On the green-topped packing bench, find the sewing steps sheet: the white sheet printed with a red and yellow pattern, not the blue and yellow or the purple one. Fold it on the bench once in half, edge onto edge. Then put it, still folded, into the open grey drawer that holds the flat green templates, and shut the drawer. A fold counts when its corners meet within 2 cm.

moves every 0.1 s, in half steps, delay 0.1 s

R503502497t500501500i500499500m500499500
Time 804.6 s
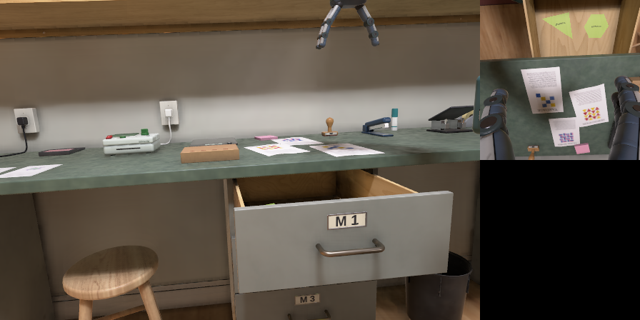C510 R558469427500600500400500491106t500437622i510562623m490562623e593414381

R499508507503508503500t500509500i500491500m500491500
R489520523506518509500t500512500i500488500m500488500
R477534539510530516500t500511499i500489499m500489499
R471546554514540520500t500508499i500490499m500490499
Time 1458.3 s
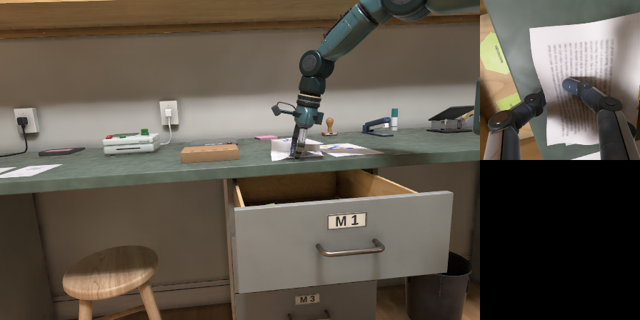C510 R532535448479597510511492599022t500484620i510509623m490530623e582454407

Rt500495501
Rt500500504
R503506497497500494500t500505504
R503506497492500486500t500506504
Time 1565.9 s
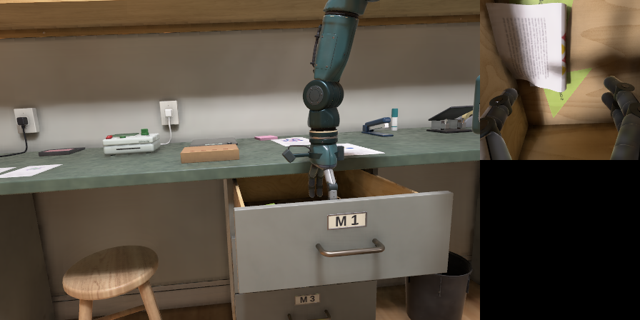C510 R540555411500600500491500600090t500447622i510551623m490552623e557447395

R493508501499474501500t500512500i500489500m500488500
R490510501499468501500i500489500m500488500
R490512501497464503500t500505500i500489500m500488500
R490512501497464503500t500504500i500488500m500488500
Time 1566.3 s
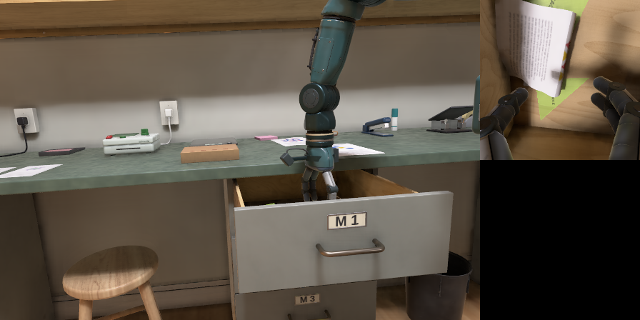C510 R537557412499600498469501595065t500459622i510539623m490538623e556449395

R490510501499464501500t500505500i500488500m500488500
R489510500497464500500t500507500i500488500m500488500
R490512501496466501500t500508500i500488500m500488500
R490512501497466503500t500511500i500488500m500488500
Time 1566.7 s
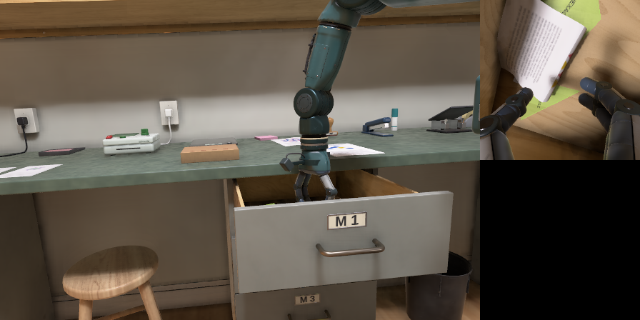C510 R535559412500600496444503583046t500465622i510526623m490525623e555452396

R490510501497464503500t500512500i500487500m500488500
R489510500499464501500t500512500i500494500m500495500
R489512503499464501500t500512500i500494500m500495500
R489512503497464503500t500505499i500498499m500498499
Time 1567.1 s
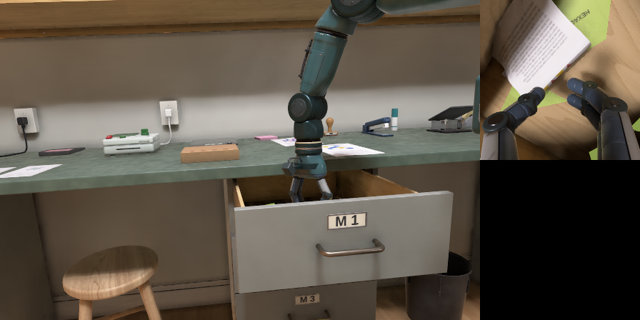C510 R532561413500600494424504565021t500479622i510514624m490514623e554456397

R489510500497466503500t500507497i500491497m500491497
R486510500499466501500t500503500i500498500m500499500
R482514499499464501500t500503501
R475518497500464503500t500502501
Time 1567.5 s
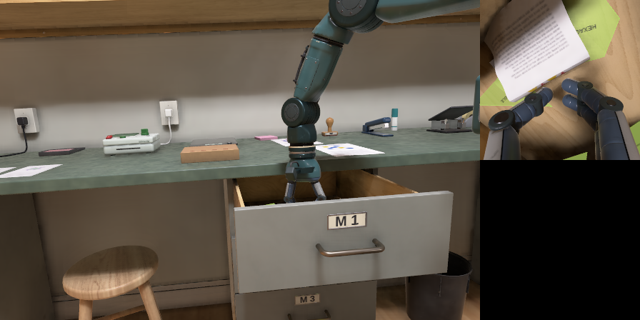C510 R529564413501600492409504541009t500486621i510509622m490509622e554460397

R472518494500466503500t500504499i500498499m500497499
R470518493499466504500t500502500i500501500m500501500
R469518491500464506500m500501500
R469518494501464504500
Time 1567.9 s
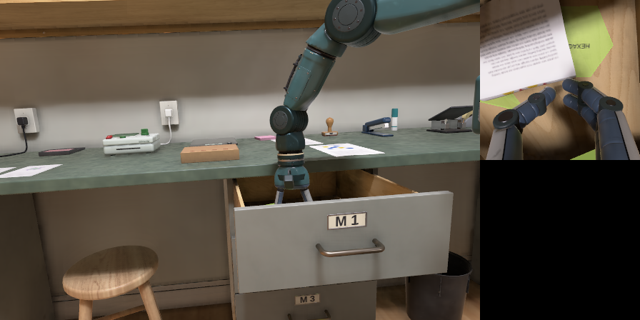C510 R522568412501600491401502515007t500488622i510509623m490510623e551467395

R472518494503468503500
R476520493503476503500
R476528490506492503500
R476534490510506501500
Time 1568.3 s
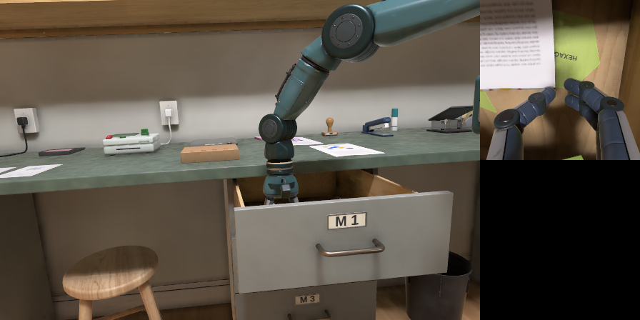C510 R516572411501600493400500494008t500488622i510511623m490511623e549474393

R482532493511510500500
R489524494510508501500
R496512496
hold
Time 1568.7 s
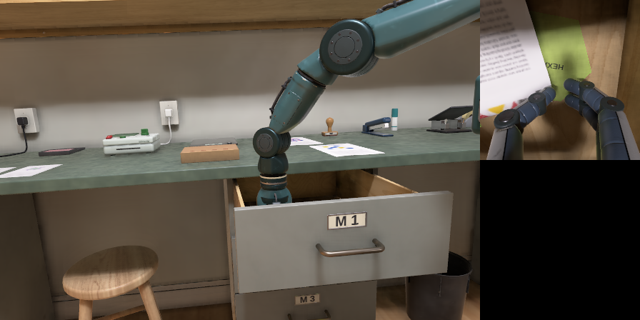C510 R512578410500600500400500500008t500488622i510511623m490511623e546481388

hold
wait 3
R501504499
R501506499
R500506500
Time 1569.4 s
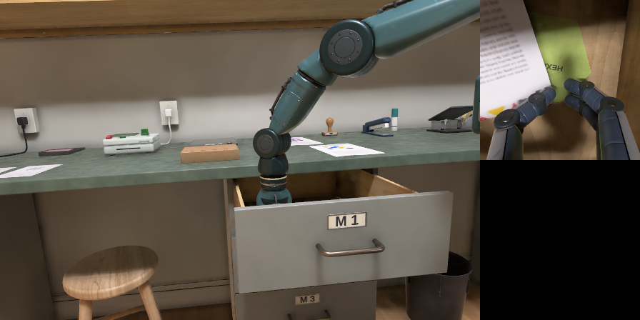C510 R512578410500600500400500500008t500488622i510511623m490511623e546481388

R500504500
R501504499
R501506499
R501506499
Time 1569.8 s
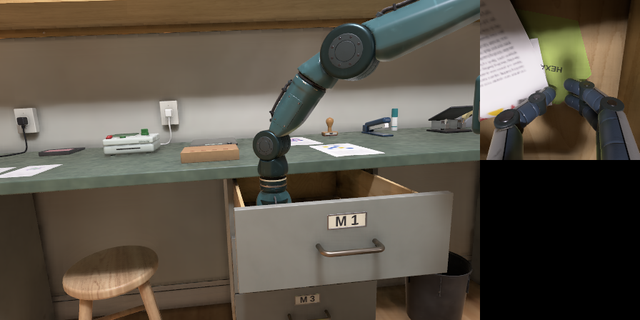C510 R512579410500600500400500500008t500488622i510511623m490511623e546483388

R501504499
R501504499
R501506499
R500506500
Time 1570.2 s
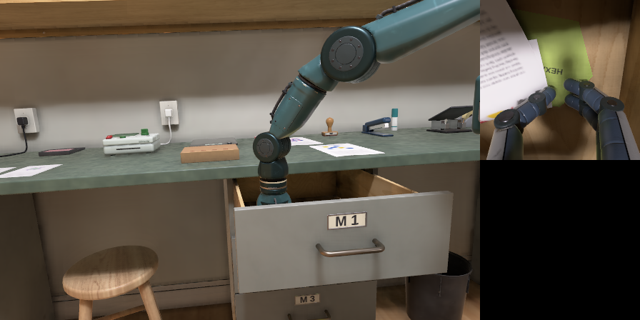C510 R512580409500600500400500500008t500488622i510511623m490511623e547484387

R501500499
hold
hold
hold
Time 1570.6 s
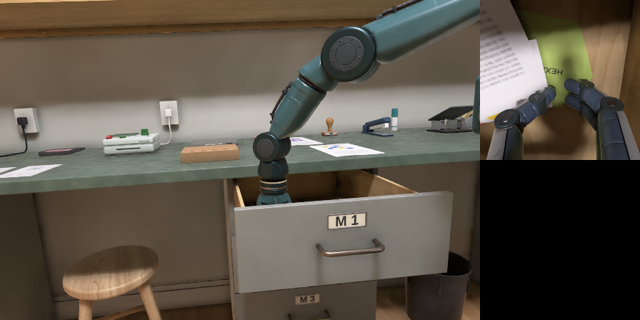C510 R512580409500600500400500500008t500489622i510511623m490511623e547484387

hold
hold
hold
R501502504500498500500
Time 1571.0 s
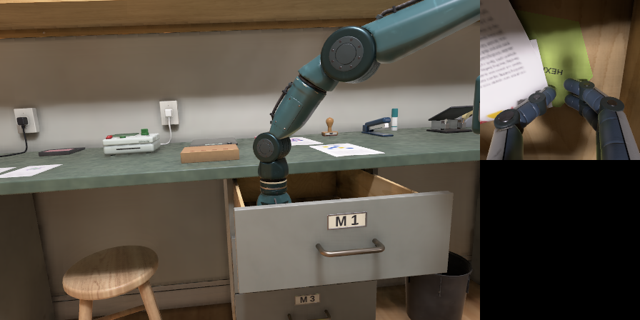C510 R512580409500600500400500500008t500489622i510511623m490511623e547484387

R500502508500494500500t500499501
R501502513500492500500
R503502514500490500500
R501504516500488500500
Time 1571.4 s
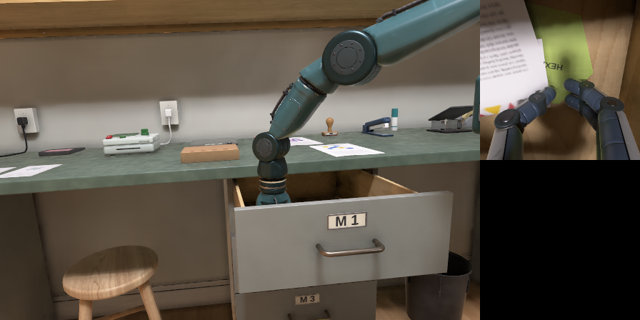C510 R512580411500600500400500496008t500489622i510511623m490511623e548486388

R501504516500486500500
R500504514501486501500
R500504517501486501500
R500504517500486500500
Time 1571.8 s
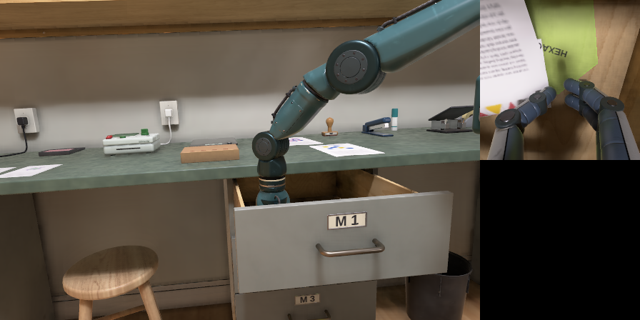C510 R512580415500600500401500486008t500489622i510511623m490511623e549489389

R501504516500486500500t500498500
R501502510500488500500t500499500
R503500506500492500500
R503500503500496500500t500501500
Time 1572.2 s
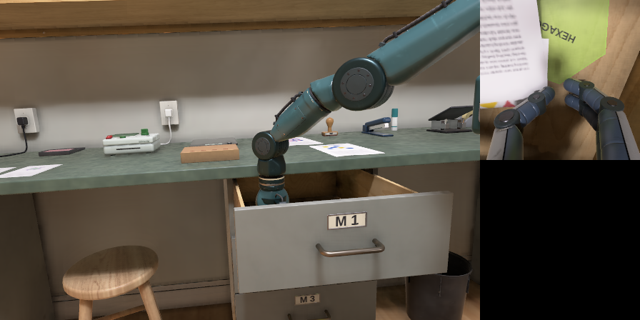C510 R512581418500600500403500476009t500487622i510510623m490511623e552497388

hold
hold
hold
R499492501e490476507
R499484501e484450515
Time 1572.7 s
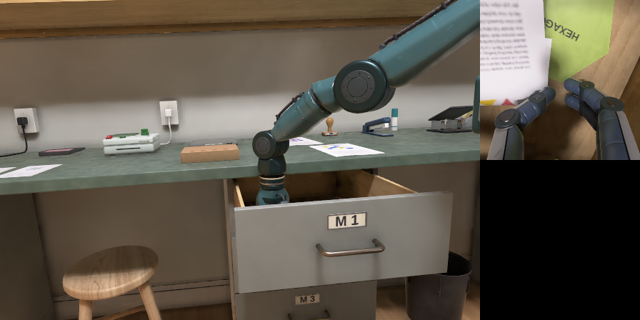C510 R512580418500600500403500475008t500488622i510511623m490511623e553497388

R508478500500502500500e486432525
R520476500499504499500e493430524
R530480502497508500500
R537488500494508500500
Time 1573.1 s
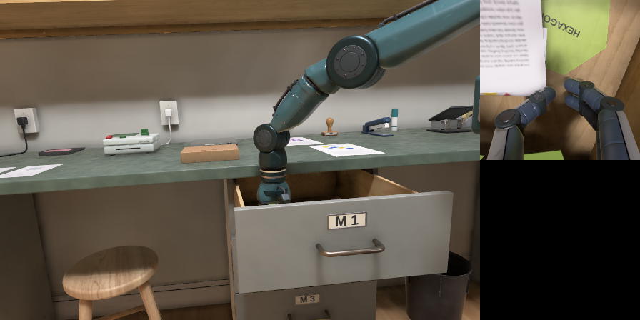C510 R513576419500600500403500476008t500488622i510511623m490511623e550485392

R540490500494508500500
R541490502496510499500
R540490503496510499500
R538490502494510500500
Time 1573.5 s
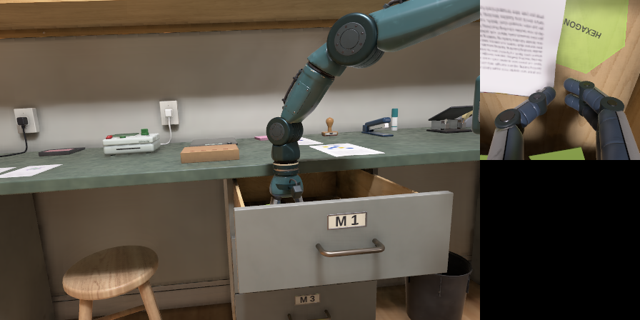C510 R522573419500600496401500483008t500488622i510511623m490511623e553476397

R538490502493510499500
R538492502493512499500
R538498502493514499500
R538502502493512499500
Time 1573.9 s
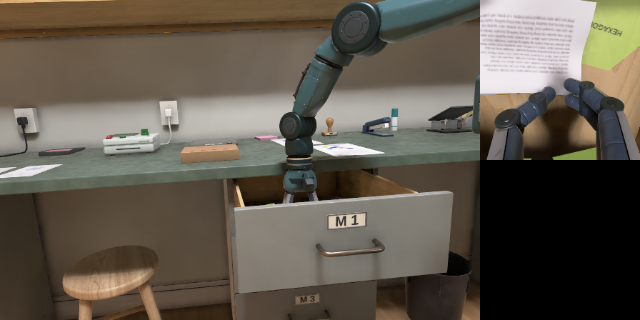C510 R530571420500600491400500492008t500488622i510511623m490511623e557470401

R533504502493510499500
R521504502494508500500
R513502501
R506502500500502500500
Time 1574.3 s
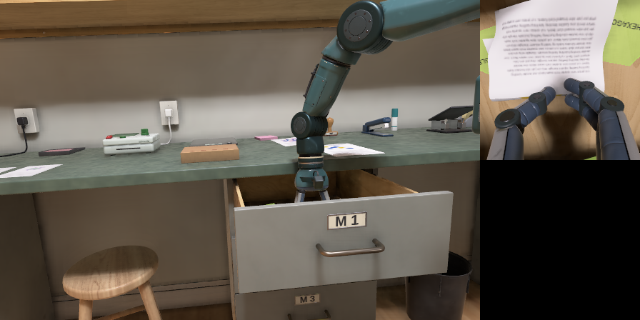C510 R536571420500599487400500500008t500488622i510511623m490511623e560469404

hold
R500500497
hold
R492500494
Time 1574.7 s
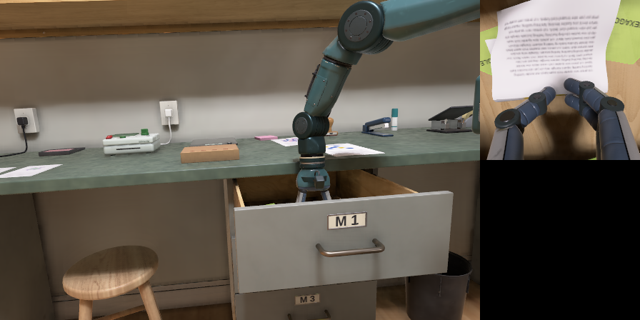C510 R537572420500599486400500501008t500488622i510511623m490511623e560469405

R480500491
R469500489503500500500
R460500489506500500500
R459498487506500500500
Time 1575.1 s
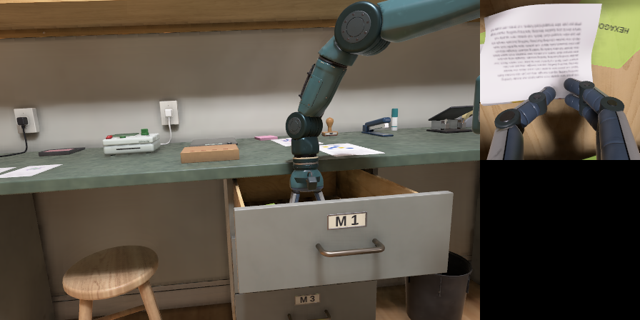C510 R531571419500599488400500501008t500488622i510511623m490511623e558470403

R460498486504500501500
R459498487504500501500
R458500486506500500500
R460502483506500500500
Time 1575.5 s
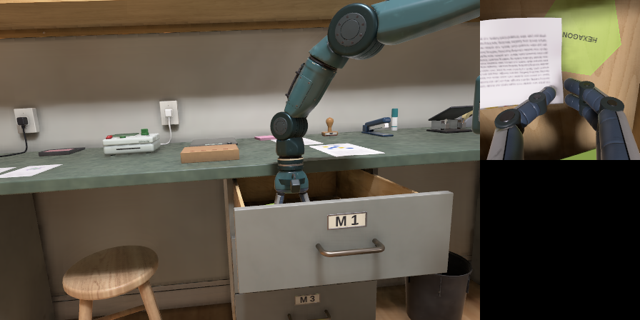C510 R521571416500600492400500501008t500488622i510511623m490511623e552473396

R463506480506500500500
R468512476506500500500
R472518474507500501500
R476524476507500501500
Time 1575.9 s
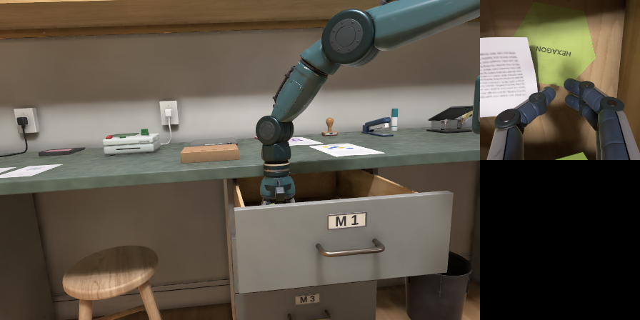C510 R514573412501600495400501501008t500488622i510511623m490511623e548476392

R483530480507500501500
R492530489
R499526496503500500500
R501520499
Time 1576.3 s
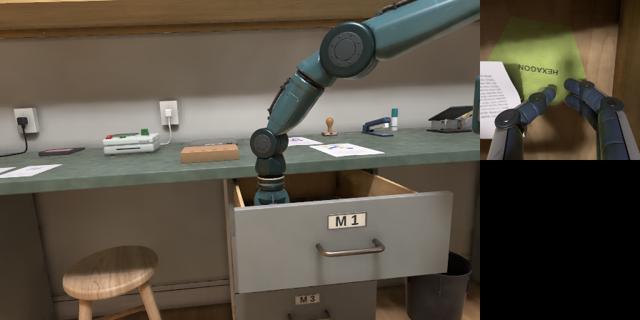C510 R510579408500600500400500501008t500488622i510511623m490511623e546484387

R500514500
R500508500
hold
hold
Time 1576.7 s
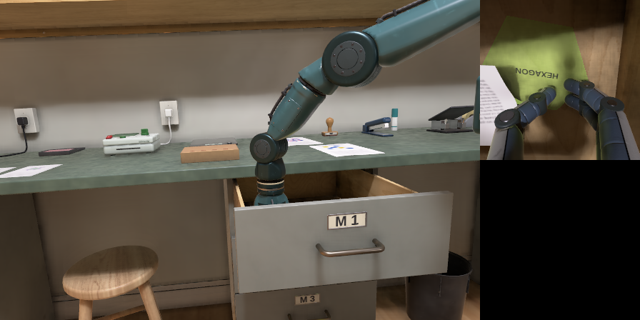C510 R510581409500600500400500501008t500489622i510511623m490511623e547486386

R503506503500496500500t500499500
R504506507500492500500
R504506513500490500500
R504506516500490500500
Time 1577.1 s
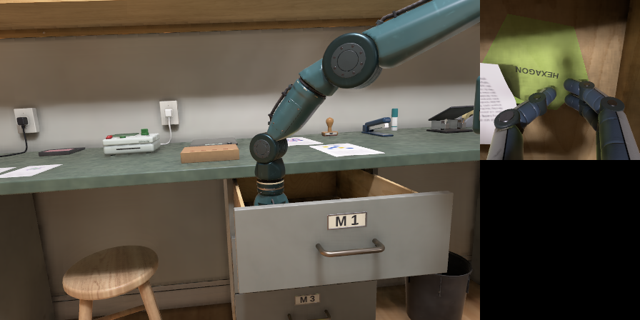C510 R510581410500600500400500497008t500489622i510510623m490511623e547487387

R506506517501488501500
R507506518501486501500i500501501m500500501
R504506518500486500500t500498501
R504506518500486500500i500502501
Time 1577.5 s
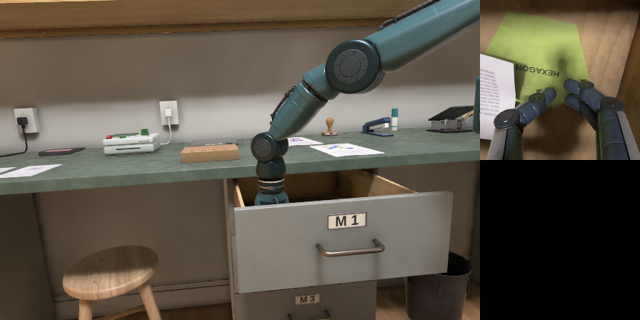C510 R511581414500600500401500486007t500489622i510510623m490510623e549491388

R506506517500486500500
R506506517500486500500t500498501
R504506513500488500500m500502501e511530492
R506506509500492500500i500502501e506520492
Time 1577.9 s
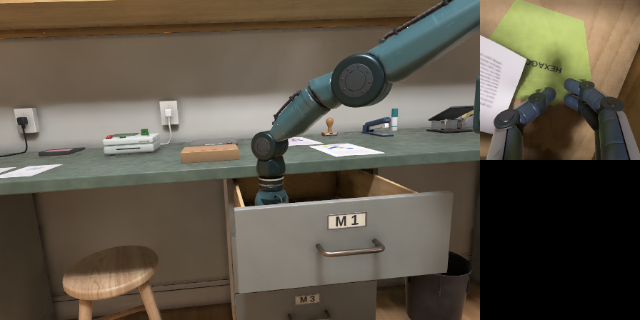C510 R511581417500600500403500476008t500488622i510511623m490510623e552497387

Rt500498501e501506496
R504506501
hold
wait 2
R500492500m500502500e482464501
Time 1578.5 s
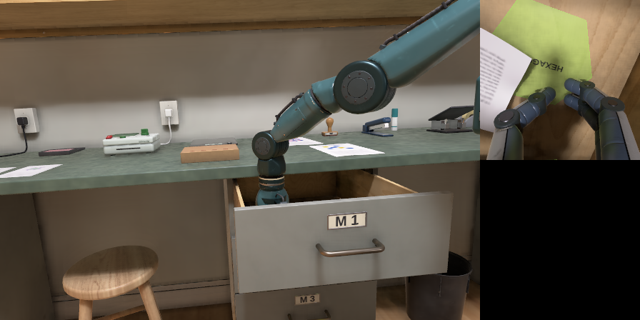C510 R512580418500600500403500475008t500488622i510511623m490510623e552498387

R500474500e467430501
R501454499t500500501i500499500m500501500e469412503
R506442497t500501500m500499500
R511446497500508500500m500499500
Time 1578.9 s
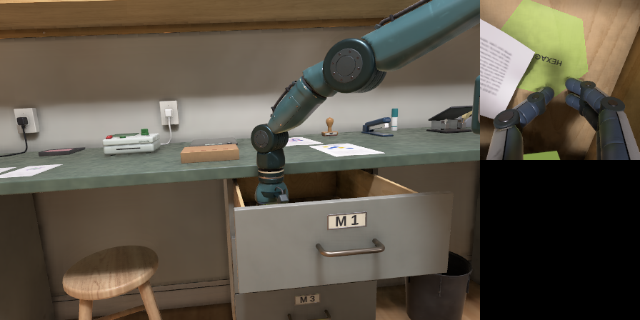C510 R511573418500600500403500475011t500487623i510512624m490512623e547481388

R517458497500520500500t500501499
R518470496500528500500
R518476496499532499500
R520476494499534499500
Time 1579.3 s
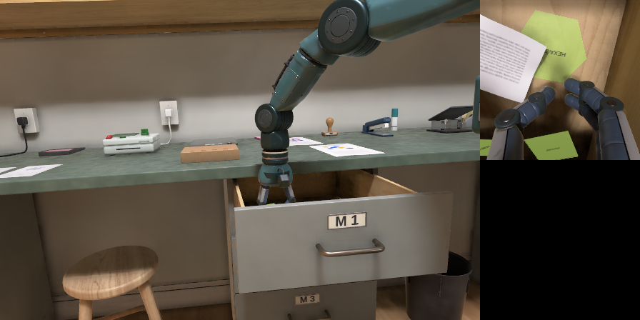C510 R515565418499600500400499491009t500488622i510511624m490511623e547470387

R523474494500536500500
R523472494500536500500
R523472494499536499500
R524472496500536500500
